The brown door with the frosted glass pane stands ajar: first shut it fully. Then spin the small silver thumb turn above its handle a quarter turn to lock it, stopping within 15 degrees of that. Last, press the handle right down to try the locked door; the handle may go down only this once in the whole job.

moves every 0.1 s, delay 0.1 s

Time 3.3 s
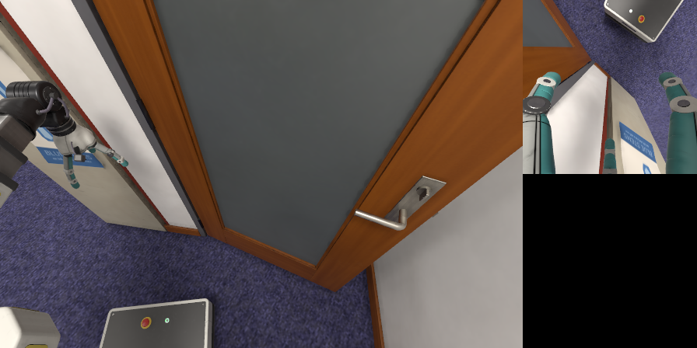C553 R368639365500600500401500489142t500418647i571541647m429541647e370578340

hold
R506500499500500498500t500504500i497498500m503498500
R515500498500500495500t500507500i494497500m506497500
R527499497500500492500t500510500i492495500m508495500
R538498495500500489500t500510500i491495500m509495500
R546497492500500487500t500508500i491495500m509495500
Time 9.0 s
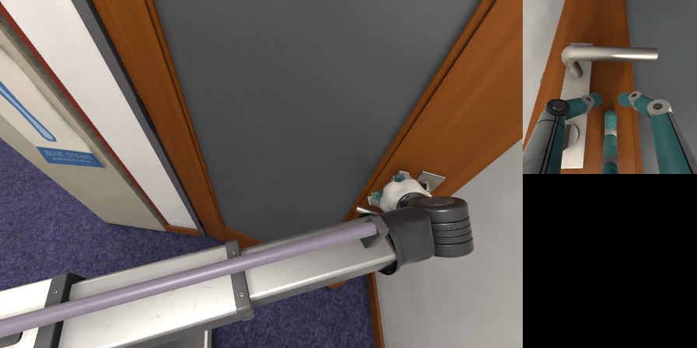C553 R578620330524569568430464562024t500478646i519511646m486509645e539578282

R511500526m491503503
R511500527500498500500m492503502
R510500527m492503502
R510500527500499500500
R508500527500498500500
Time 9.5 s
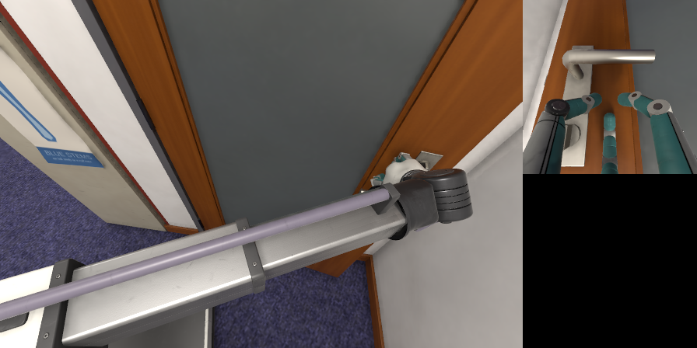C553 R583620344522569569428464560029t500478646i519511646m479511647e546578294

R508500525m498501500
R507500523500498500500m501500499
R506500521m504499499
R505500520500499500500m504498499
R505500519500499500500m504499499
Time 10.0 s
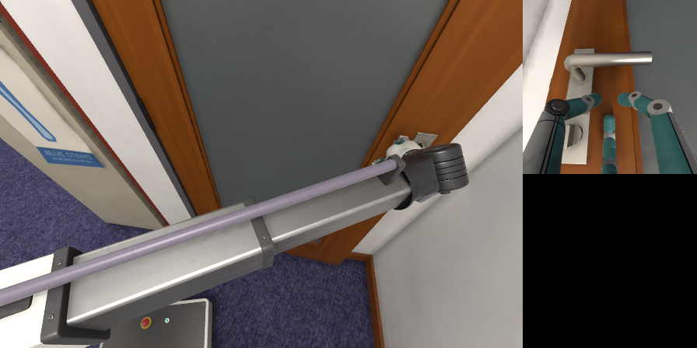C553 R587620358520570569426464557030t500478646i519511646m477512647e552578306

R504500518500499500500
R504500516500499500500
R503499514500499500500
R503499512
R503500511500499500500
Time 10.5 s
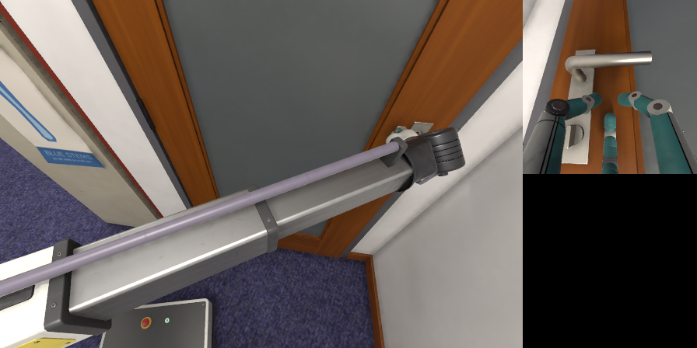C553 R590620367519570569425464556028t500478646i519511646m481511646e555578314

R502500510
R501500509
R501500507m498500501
hold
Rm497501501
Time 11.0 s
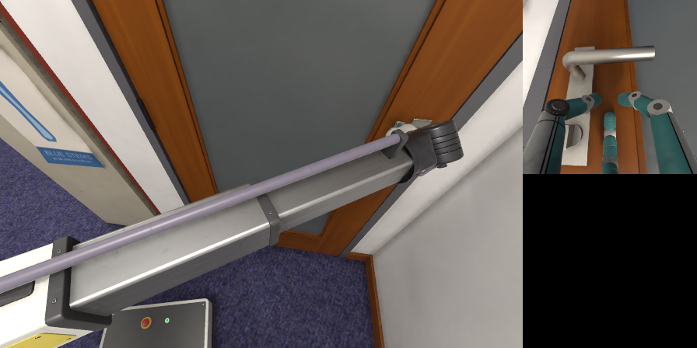C553 R591620372518569570425464555027t500478646i519511646m483510646e557578318

Rm499501500
hold
R500500500
R500500502
R500500504
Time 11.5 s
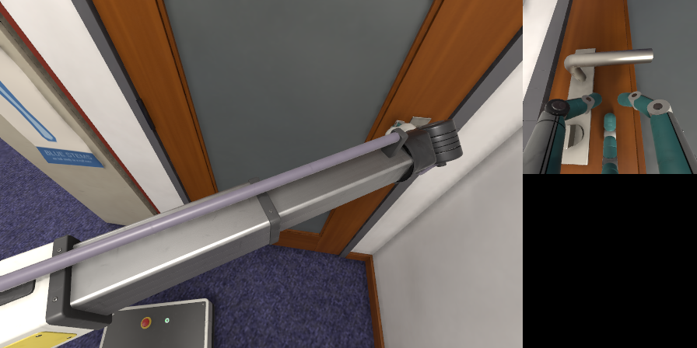C553 R591620372518570570425464555028t500478646i519511646m481511646e557578319

R501500505
R501499505
R501500506
R501500506m498500501
R501501508
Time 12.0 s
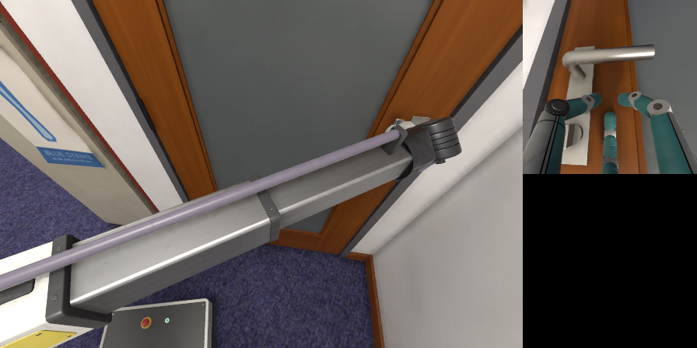C553 R591620374518569570425464555026t500478646i519511646m484510645e557578320

R500501501500500500500m495501502
Rm493503502
Rm493503502
Rm494503502
Rm493504502
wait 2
R500499497501499500500m492504502
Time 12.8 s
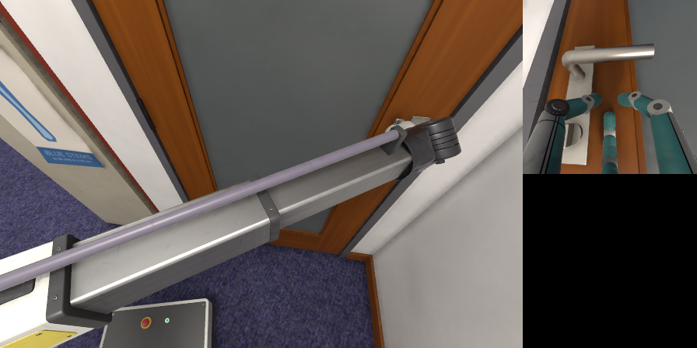C553 R591620374518569570425464555026t500478646i519511646m483509646e557578320

R500495489503498498500m492505502
R501490482506497496500m494504502
R503484479509496494500m502500500
R506480482511494492500m505498499
R508477485512493490500
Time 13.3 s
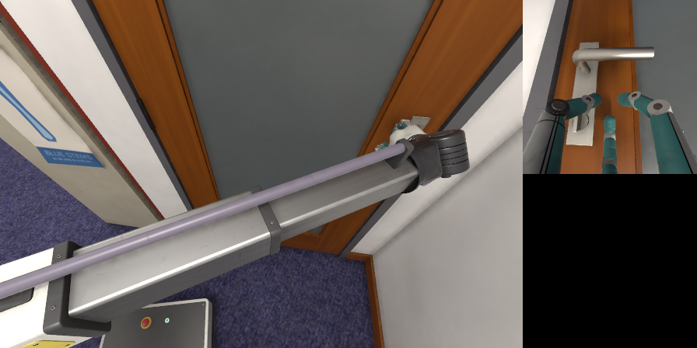C553 R592616368519562576421464549032t500478646i519511646m476514648e557578311

R509476489512493490500m503498499
R510475492512493489500
R511474494512493489500
R511473494512493489500
R511473496512494489500
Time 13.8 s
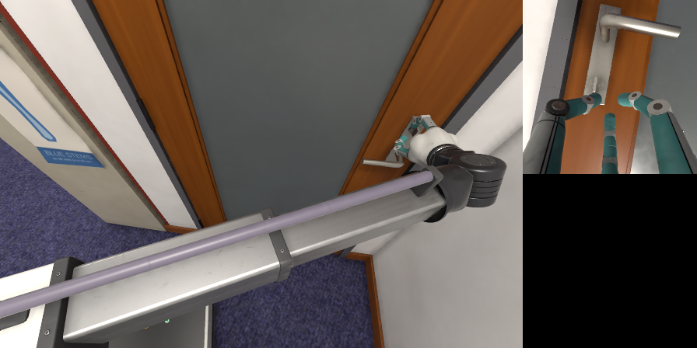C553 R597602362517540590409472530028t500478646i519511646m481511647e562578299

R511475498511495490500
R509479498510496492500
R507483499508497493500
R504489500
R501495500502500499500
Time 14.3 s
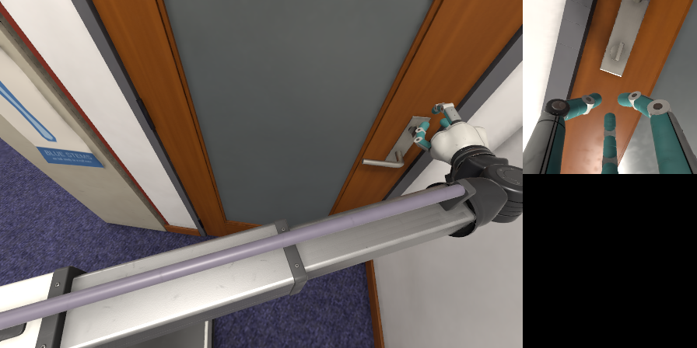C553 R602589361514519597403484517028t500478646i519511646m481511647e569578294

hold
R499499500500500500500
R500500500
R500502500
R500508500e500508500
R500517500e500517500
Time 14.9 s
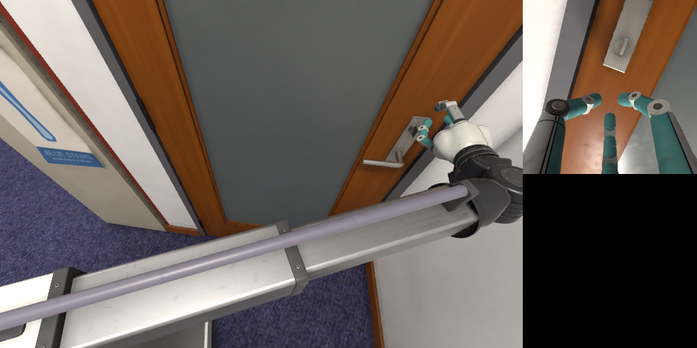C553 R602589361514518597403484517028t500478646i519511646m481511647e570578294

R500524500e500522500
R500528500e500522501
R500527500e500522501
R500525500e500522500
R500525500e500522500
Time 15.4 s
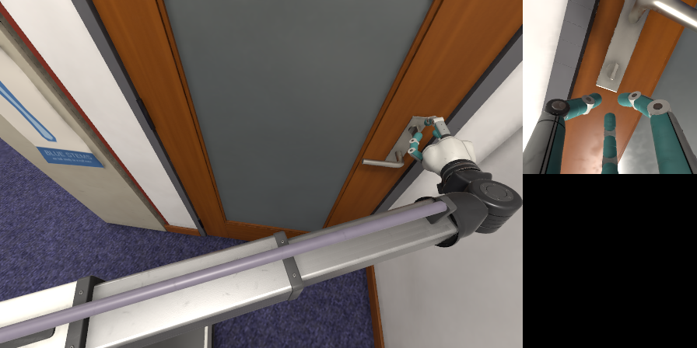C553 R603600361514519597403484517028t500478646i519511646m481511647e570589294

R499524500e500522500
R499522500e500522500
R500516500e500520500
Re501511500
R500501500
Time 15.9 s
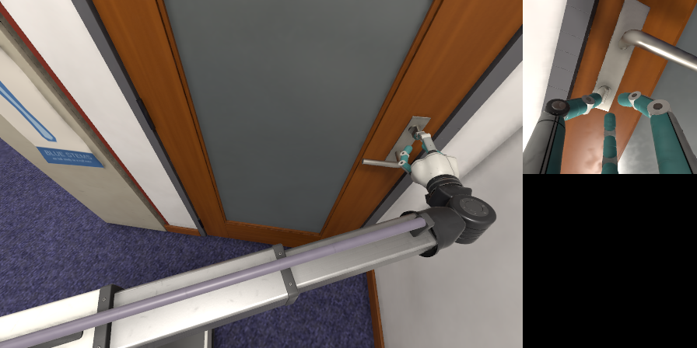C553 R602612361514518597403484517028t500478646i519511646m481511647e570601294

hold
hold
hold
R501500507
R502500514
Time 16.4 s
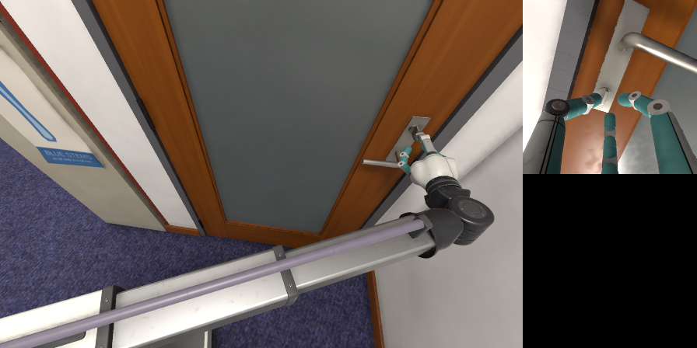C553 R602612361514518597403484517028t500478646i519511646m481511647e570601294

R503500517
R503500515
R502500512
R501500509t500501501i499499501m502499500
R501500507t500504501i496498501m505497500
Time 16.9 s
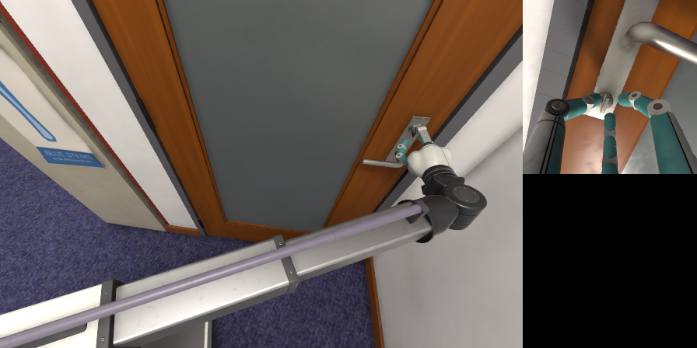C553 R604612369514518597403484517028t500478646i519511646m481511647e571601300

R501500505i496497500
R500500503t500506500i495497500m505497500
Rt500506497i492496496m508495496
hold
hold
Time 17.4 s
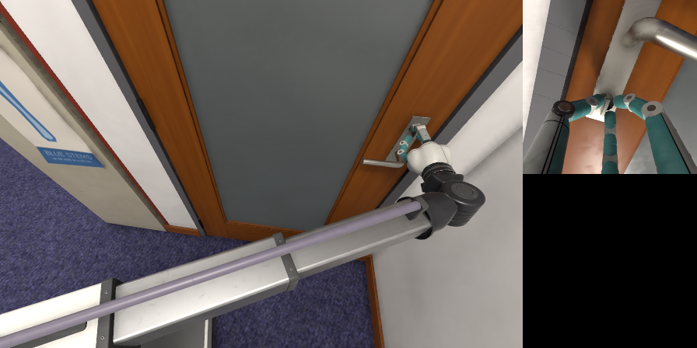C553 R604612370514517597403484517016t500483646i511506645m484510647e572601302

Ri499499499
hold
R500501501500500501500
R500501501501501506500
R499500501502502511500
R499500501503503515500
R499500501503503518500
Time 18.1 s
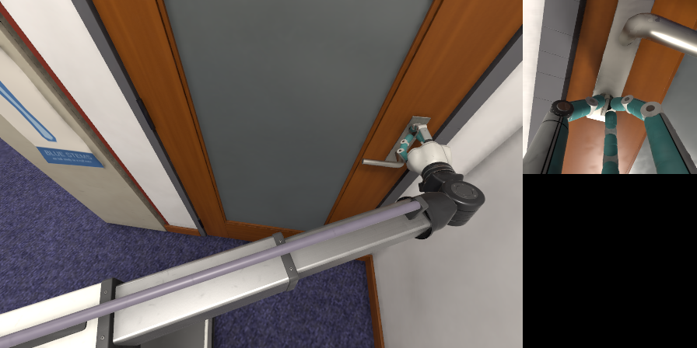C553 R604612371514517597405476518014t500483646i509505643m485511647e571601302

R499500502503503519500
R499500502503503519500t500505498i499499499m505492497
R499500502503503519500t500506497i497499498m505491496
R499500501503503519500t500507497i497498498m506490496
R499500501503503520500t500508496i496498498m507489495
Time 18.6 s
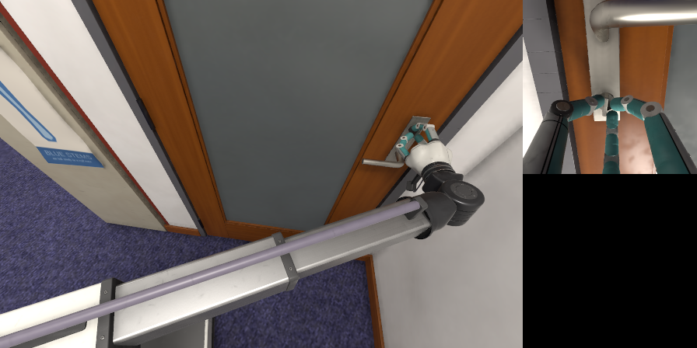C553 R604611371514516598419445521013t500483646i508504643m487512646e571601302

R499500501503503520500t500509496m508488494
R499500502503503519500i497498498m511489493
R499500502503503519500t500510495i497498498m512489492
R499500501503503519500t500511495i496498498m513488492
R499500501503503519500i495497497m513487491
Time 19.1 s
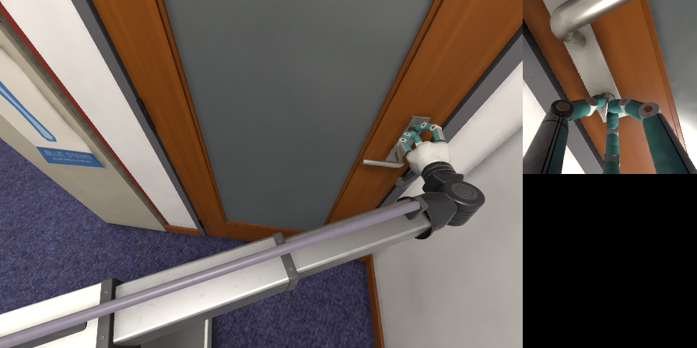C553 R604611371514515598445419521010t500483645i505503641m488512646e571601302

R499500502503503519500t500513494i494497496m514486490
R499500502503502520500
R499500502503502520500t500515493i493496496m514486490
R498500502503503519500m514485490
R498500503503503519500t500516492i492495495m514485490
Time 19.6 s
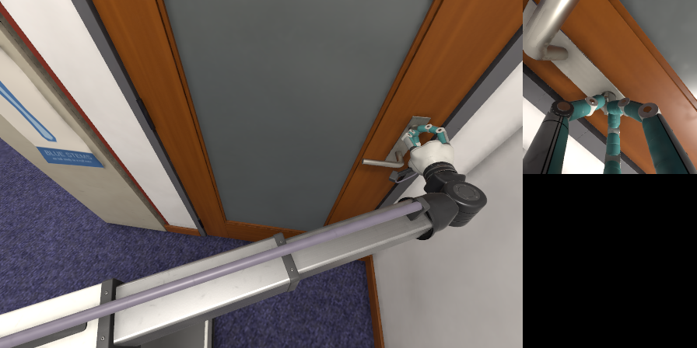C553 R605610370514514598478404517007t500483646i503502640m492512644e572601302

R498500503503502519500t500514493i494496496m509487493
R498500503503502520500t500515492i493496495
R498500503503502520500t500516492i492495494m509487492
R498500503503502519500t500517491i491495493m510486491
R498499503503502519500t500518491i490494493m511486491
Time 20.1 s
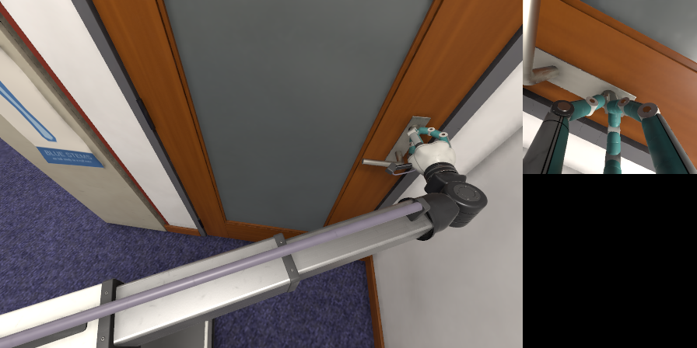C553 R605610370515514598514402512005t500483646i503502641m495510643e572601302

R498499503503502519500t500518490i489494492m512485489
R498499504503502519500t500519490i488493492m513485489
R498499504503502516500t500520489i487493490m514485488
R498499504502501513500i487492490
R498499504502500508500t500521488i486492489m515484487
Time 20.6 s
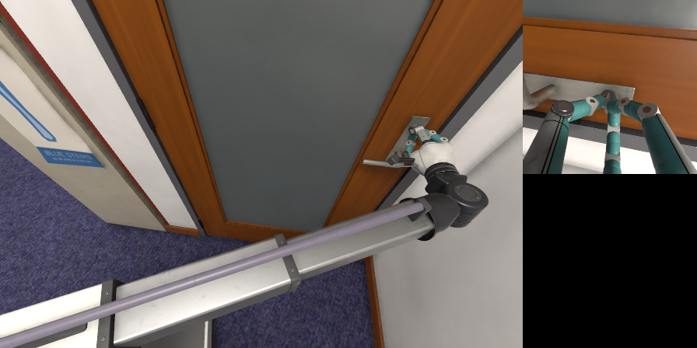C553 R605610370515513598545411505004t500483646i503502640m496509642e572601302

Rt500522487i485491488m516484485
hold
hold
R499499500500500500500
hold
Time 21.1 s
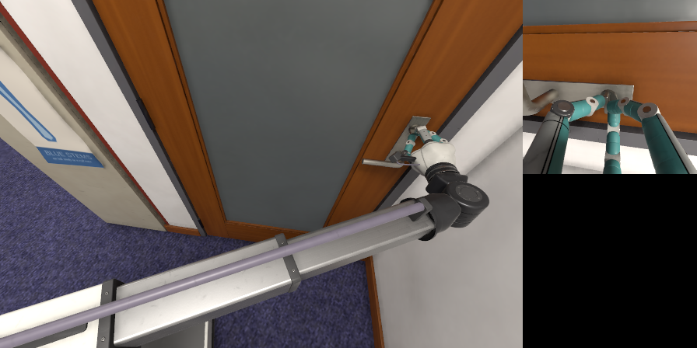C553 R606610370514513598551414504004t500484646i503502640m496509642e573601302

R499499501t500522487i484491487m517484485
hold
R499499500500500500500
hold
Rm516484485
Ri485491487m515484485
hold
R499499501500500499500t500513494i493494494m507491493
R498499503500499497500t500501500i502499500m498500500
R497499502500499496500t500499500i503500500m497502500
